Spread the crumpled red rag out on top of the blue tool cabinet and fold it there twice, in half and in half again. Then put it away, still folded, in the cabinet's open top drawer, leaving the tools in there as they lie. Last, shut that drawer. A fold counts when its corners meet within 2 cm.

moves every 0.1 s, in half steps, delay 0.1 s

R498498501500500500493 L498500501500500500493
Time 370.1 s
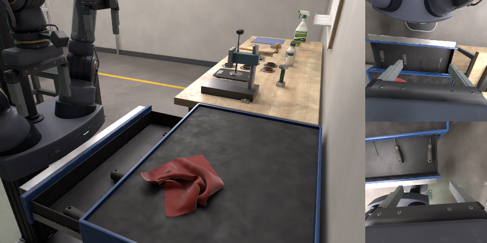C527 R423568394500600500459500409110e346506406 L438546476500600500541500591110e408504547

R510504497499498498500 L509508492499504498500
R527512491499494498481 L527520480499508498481
R546520483500490496500 L548534463496514498500
R563528478499486494483 L564546447495520496488
R570530474499484494500 L571552443495524496500
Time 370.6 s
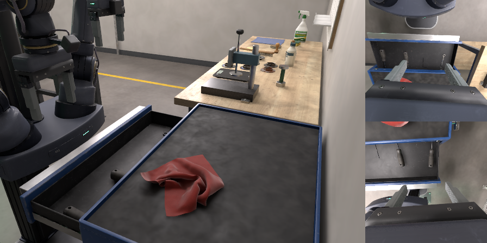C527 R430571391502600500464501407084e351507403 L445551471501600498548501588084e409504542

R573532474499484494488 L573554442495524496489
R573532474499484494500 L575554441494524494500
R571532475498484492489 L573554442494522494488
R570532474498484492500 L571554443494522494500
R570534474499484491488 L573556442494524494488
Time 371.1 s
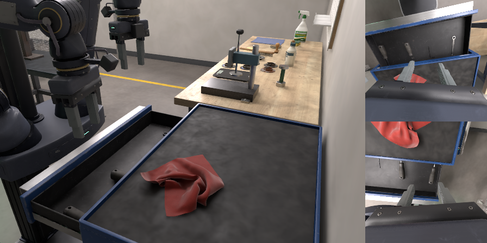C527 R450580384507600499478501402056e367511396 L464565455504600494565502576056e417504526

R568534475500484493500 L570554441494524494500
R571534475498484492488 L572556440493524495488
R571534475498484492500 L571556443493524495500
R572534477498484492495 L574558444494524494495
R569534476499484494500 L571556443494522494500
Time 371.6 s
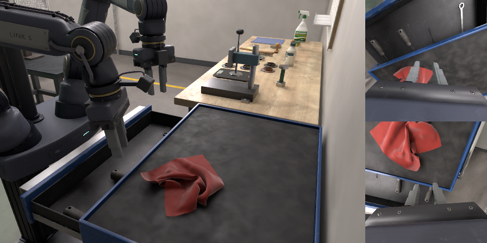C527 R469589377513599501492502400026e382519390 L483580440506599489580502560026e430510509

R568536477498484492500 L569556444494522494500
R568540477498484492500 L569560444494524494500
R567540476498484492500 L568560445494524494500
R565542477499486494500 L568564445494522497500
R563548478499488494500 L567568448494518497500
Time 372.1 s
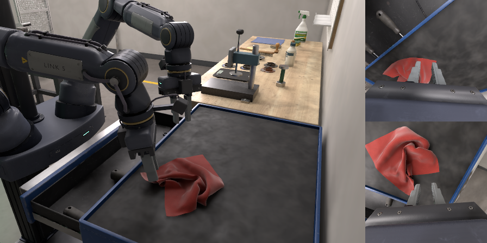C527 R487599370519598502507501400026e398531386 L502596425507598483591501542026e444524495

R549546485500492496500 L552562458495512496500
R532540491 L534552471
R514524496499498498500 L517532486
hold
hold
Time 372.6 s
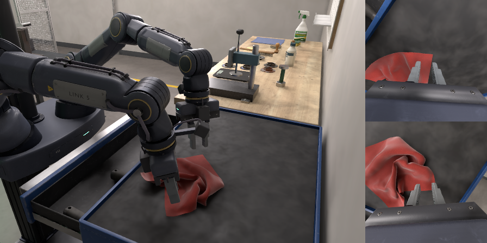C527 R497610367520598503513500401026e408543385 L512610417507598481593500536026e454540485

hold
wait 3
R498496504 L498498504
hold
hold
hold
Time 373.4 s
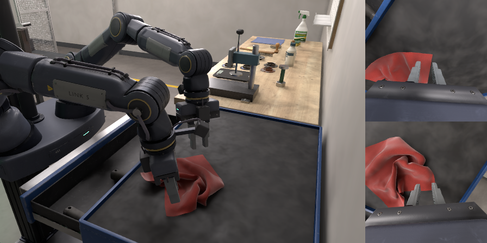C527 R496609367521598503512500401026e408543385 L512609417507598480593500536026e454540485

R496514500 L495512499
R494528497 L493526495
R493536492 L492536493
R496534493 L494536494
R496528498 L497528499
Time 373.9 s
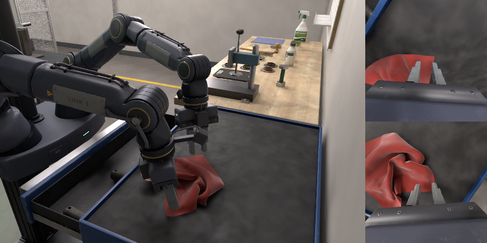C527 R496614366521598503512500401026e408544384 L511614416507598480593500536026e454542484

R497518502 L498518501
R497506502
hold
hold
R498504501498502501492 L497506502501500502493
hold
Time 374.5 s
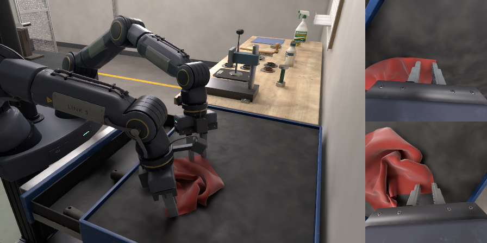C527 R496618366521598503512500401026e408545383 L511618415508598480593500536026e455543483

hold
hold
hold
hold
R499506503500500500493 L498506501500502500492
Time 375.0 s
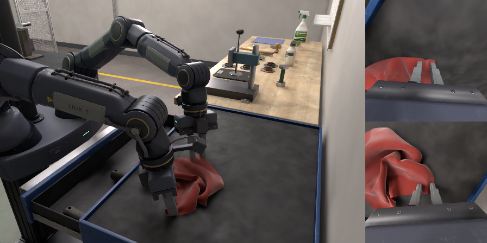C527 R496618366521598502511500401018e408545383 L511618415507598480593500536019e455543483

hold
hold
R498506501
R498506501500498500494 L498506504500500500494
R498504501500498500494 L498504504500500500494
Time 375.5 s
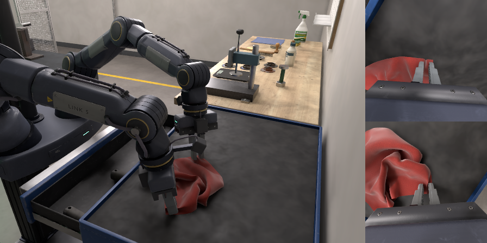C527 R496618366521598502511500401012e408545383 L511618415507598480594500535011e455543483

hold
hold
hold
hold
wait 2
R499488503 L503494505
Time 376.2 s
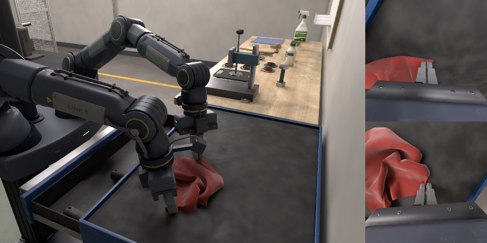C527 R496618365521598502512500401003e408545383 L511618415508598480594500535002e455543483

R503470501501502502500 L509484511
R512444500506502499500 L520474519
R519432501512504497500 L530468524497500499500
R527428503514504492500 L539472528
R532430512514504485500 L544480532496500498500
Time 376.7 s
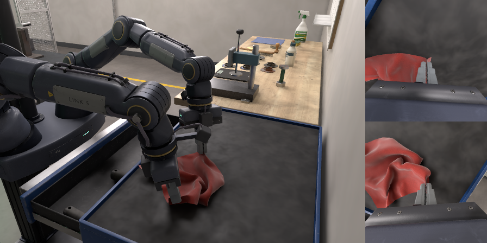C527 R498608365522597506511504401002e410546385 L515613418507598480594500535002e456543485

R534430522514504480500 L544490532496500498500
R530434531515504482500 L544496532
R521442548520504486500 L544508532497500499500
R511454559523504492500 L541518532497500499500
R498468557521502500500 L526524522
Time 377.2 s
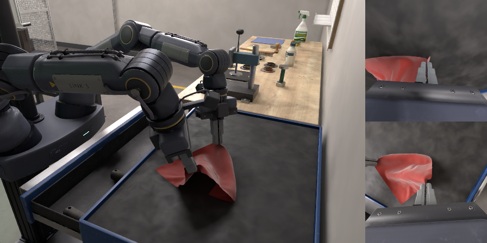C527 R506592371535592519508518402002e412546386 L527612426509597477594500535002e461548489

R490480547517502506500 L514526513497500499500
R490488531512502505500 L506518506
R494496513
hold
hold
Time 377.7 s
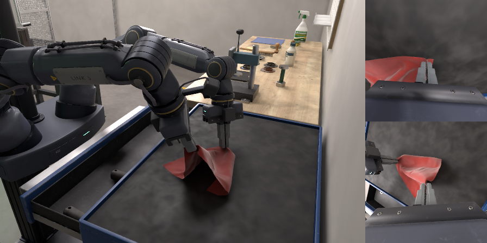C527 R505587381534589530506530405002e411544387 L532617429509597476594500535002e464551490

hold
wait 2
L497504502
L499508503500500500507
L502506503
L506500506500500500515
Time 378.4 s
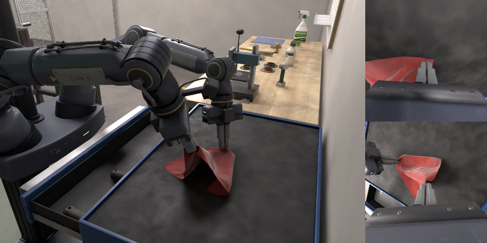C527 R505587381534589530506530405002e411544387 L532617429509597476594500535002e464551490

L506500506
L508500507500500500524
L507500505499500498500
L507500505
L503500505
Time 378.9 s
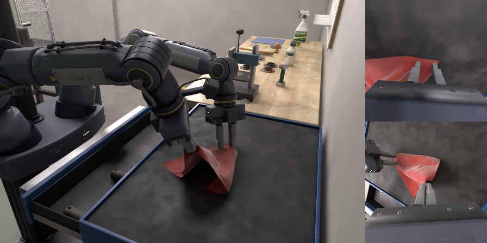C527 R505587381534589530506530405002e411544387 L534618430509597476594500535026e465554490

L499498503
L493480500499500498500
L485460495499498498500
L461442481502494499500
L435440468505488504500
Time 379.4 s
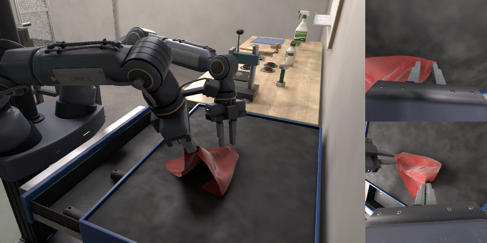C527 R505587381534589530506530405002e411544387 L534614429510596475593499536026e464552490

L416450458507486505500
L410466455507482505500
L408482452507482505500
L408492452507482505500
L405502451507482505500
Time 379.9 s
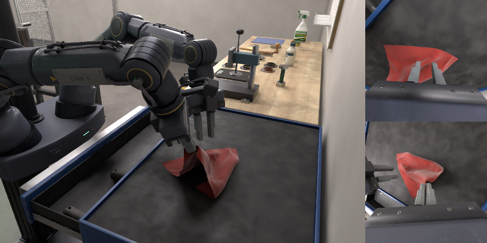C527 R505587381534589530506530405002e411544387 L514604419510598482588500548026e453539485

L409512453507482505500
L427522466506488503500
L447528475504494502500
L473520490
L489508497
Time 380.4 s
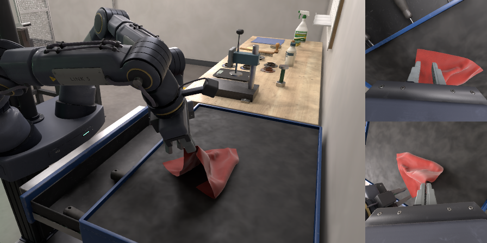C527 R505587380534589530506530405002e411544387 L494607408508599489581500558026e444536477

hold
hold
L499514505500506500500
L495530507500512500500
L495540507500514500500
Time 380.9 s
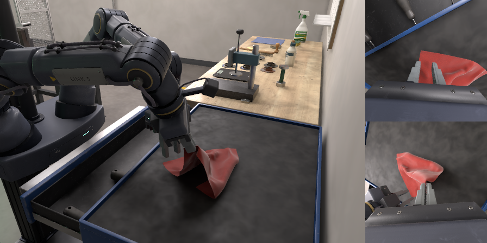C527 R505587380534589530506530405002e411544387 L493609407508599489582500557026e443536477

L494536506500514500500
L496528505
L499520505
L500508504
hold
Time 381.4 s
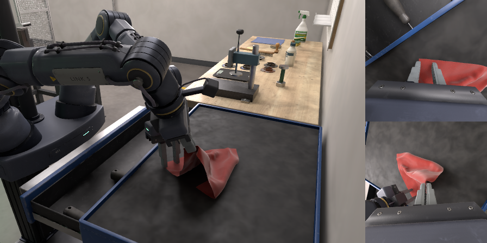C527 R505587380534589530506530405002e411544387 L492618408507599488587500550026e445538477

L499504503500500500492
hold
L499506503
hold
L499506503500500500493
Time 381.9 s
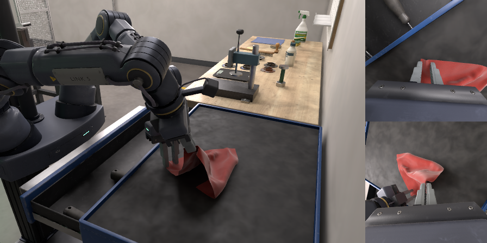C527 R505587381534589530506530405002e411544387 L492618408507599488587500550018e445538477

hold
L498506504
hold
L498506504500500500494
L498506504500500500494
L500504504
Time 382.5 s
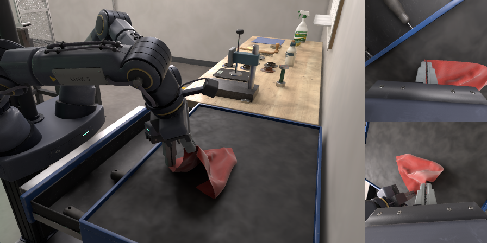C527 R505587380534589530506530405002e411544387 L492618408507599488587500550003e445538477

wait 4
R497490502 L501492506
R496482500499500498500 L502480508
R496472500498500497500 L506460510
R495466499498500497500 L507448512
R495462499498500497500 L511444515498504501500
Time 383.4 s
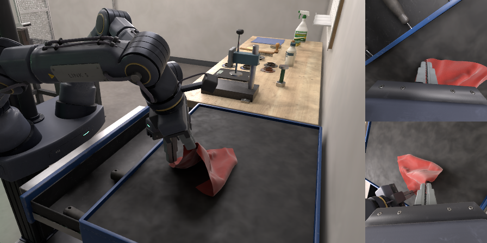C527 R505584380535589530506529405002e410543387 L493614409507599488587500550002e445536478

R495464499499502494500e494496497 L513446518496508500500
R496464500499504494500e488490495 L514446520496512500500
R495462499499506494500e489488497 L515444519496516500500
R497460502500506493500e495486503 L517448518496516500500
R497462502501506495500e494490506 L519450521496516500500
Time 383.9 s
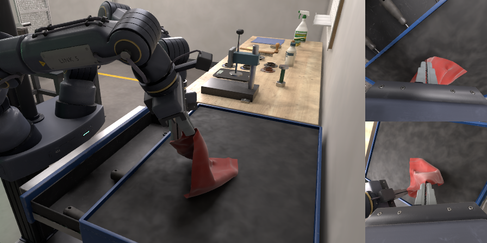C527 R504575379540587528505528404002e408540387 L497600412506599485591501542002e446532483

R498462504501506495500e497490506 L521450520493518500500
R500462504499506494500e497492506 L524450521493518500500
R503462505498506492500 L525452523495516499500
R504460507499506491500 L524452521496516500500
R505464509501506490500 L526454522496516500500
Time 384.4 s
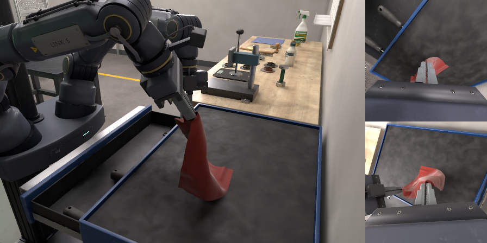C527 R505565379546585525502528404002e406536388 L503588417503598479596503528002e449531489

R507464512501506490500 L529454522493518500500
R511468515502506492500 L529456522491518496500
R515468519502506492500 L529456522489518493500
R518474520501506490500 L531458522487516489500
R521478520501506490500 L533458521485516486500
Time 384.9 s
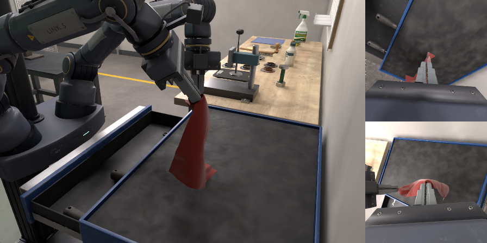C527 R508557382554581524499529404002e405534390 L511576423502596472599502513002e453534491

R524484521501504490500 L534458520484516484500
R526488522504504491500 L536460519483518482500
R530492520504504491500 L539462519485518481500
R532496519503504489500 L539462519485516478500
R531500517503504489500 L540462518485516478500
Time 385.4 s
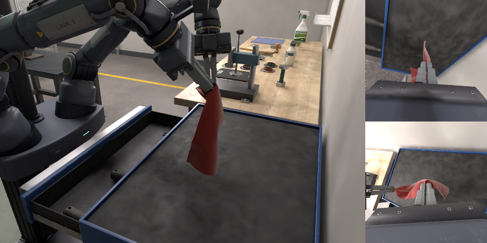C527 R515553387561575523497532405002e407534393 L520566427510590458599488498002e454531499

R530498515505504488500 L538464515484518477500
R532496512504504486500 L543466515485518474500
R535496508503504485500 L545468514486516471500
R534496506502504483500 L546470513486516471500
R533496502502504483500 L547474510487516469500
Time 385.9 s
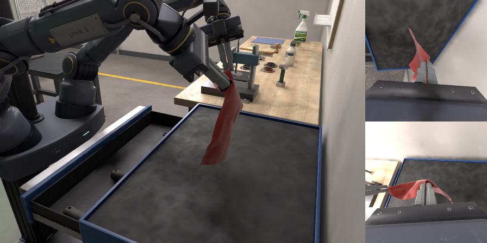C527 R524553390570568523497535406002e409536393 L532557431521581445593466486002e456531506

R533498502503504482500 L549478509488516468500
R534500499503504482500 L551484508488516468500
R533502497503502482500 L554490506489516465500
R535504496502502483500 L555496503490514462500
R532506495502502483500 L553502500491512464500
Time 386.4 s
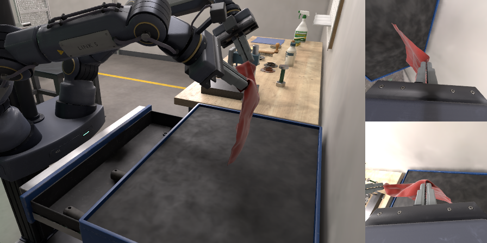C527 R533553390580555523500537407002e411539392 L545552433533566433576439478002e460533511

R531504494501502481500 L553506495490508467500
R532508491497502479500 L552508491487504469500
R531508489495502480500 L550510487486502471500
R523508492494500482500 L540510489489500476500
R518506492496500486500 L532510491489498481500
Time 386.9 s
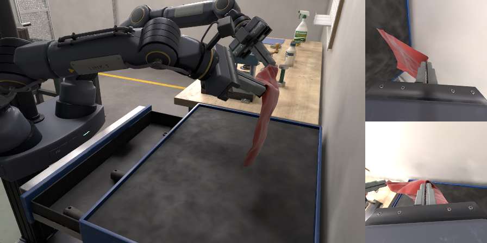C527 R542555388588542521505536407002e414545391 L560554431545548425554418480002e465540513

R508502498499500491500 L515504494
R500500500500500496500
hold
R496496500
hold
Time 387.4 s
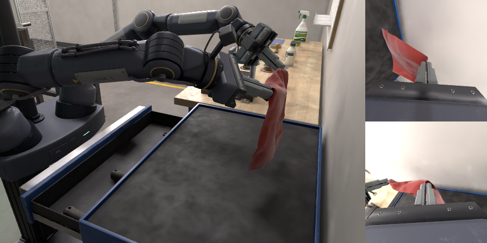C527 R545556387591536520508534406002e415547390 L564556429550541423547413485002e467543513

hold
hold
hold
L496498500
R494498501 L493498500
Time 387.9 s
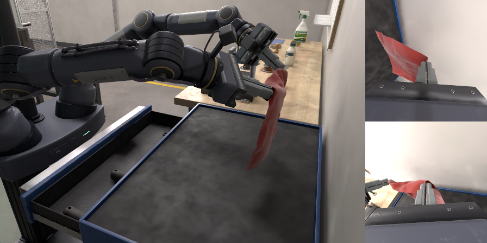C527 R545556386591536520508534406002e415547390 L564556429550541423547413485002e467543513

hold
R496498500
hold
L498500501
hold
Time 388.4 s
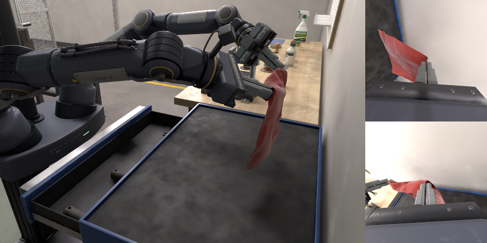C527 R545556386591536520508534406002e415547389 L564556429550541423547413485002e467543513

hold
hold
hold
hold
hold
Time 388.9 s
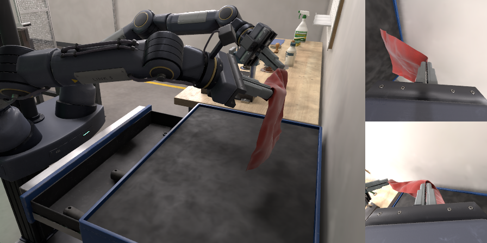C527 R545556386591536520508534406002e415547389 L564556429550541423547413485002e467543513

hold
hold
hold
hold
hold
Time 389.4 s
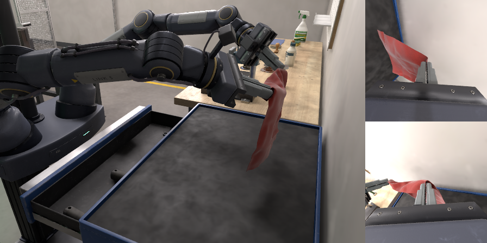C527 R545556386591536520508534406002e415547389 L564556429550541423547413485002e467543513

R490510503 L490508503
R483522507 L483520507
R474530510 L476530511
R469534513 L471534514
R465536515 L467536514
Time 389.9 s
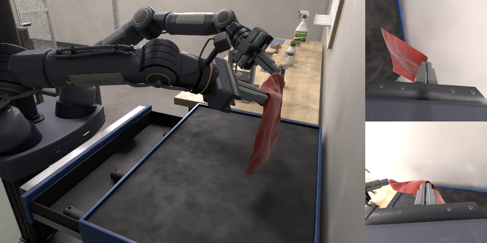C527 R542560387591536520508534406002e411545386 L562559430550541423547413485002e466540518

R463536516 L465534515
R460532518 L462530515
R458530519 L462528517
R458524519 L460526518
R458524519 L458524519
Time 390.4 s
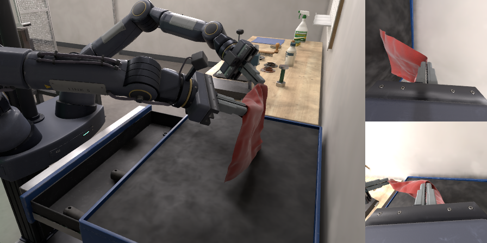C527 R533569392591536520507534406002e401541380 L553568434550540423547413485002e463535529

R455522519 L458520519
R454524520 L458520519
R458526519 L458524519
R463532516 L461528516
R467534514 L467532514
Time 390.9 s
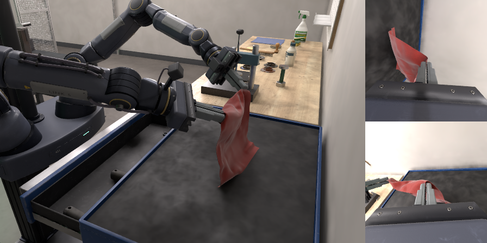C527 R522576396591536520507534406002e392537377 L543575439550541423547413485002e460532538

R467540514 L469536513
R468540516 L470536515
R470540515500500504500 L469540513504502502500
R470540515499502519500 L470540512511500512500
R470540515497506532500 L471540510519498521500e474456450
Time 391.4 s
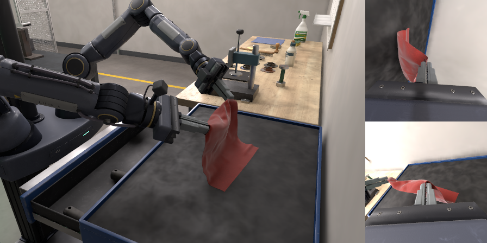C527 R514586400591537520507534406002e389537374 L535584442549542424548414484002e459533544

R468538516496508537500 L472538511524496525500
R469538513495508540500 L473536513524494525500
R468538512496508541500 L472538516524494525500
R466536513496508541500 L471538514525496527500
R465538515497508539500e525482555 L471538514525496527500
